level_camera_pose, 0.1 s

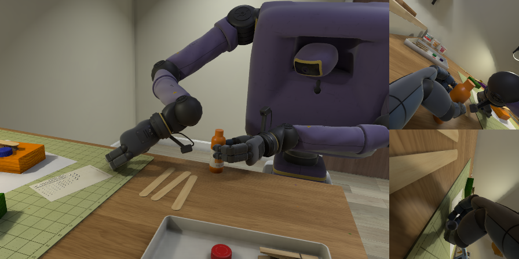R -169 286 638, -71 60 37, -46 0 -89, 21, tips 17 21 106, 26 58 107, 7 58 107. L 70 249 641, -99 13 5, 5 0 100, 26, tips 17 -15 106, 26 -57 107, 7 -57 107. Camera 309, 1 30 95, 100 -5 0
R458571410429560537454500411021t500500500i500500500m500500500 L518562410401513505505500600026t500500500i500500500m500500500

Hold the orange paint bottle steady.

R458572410429560537454501411026t500497500i500504500m500504500 L518562410401513505505500600011t502463486i500525488m500515495
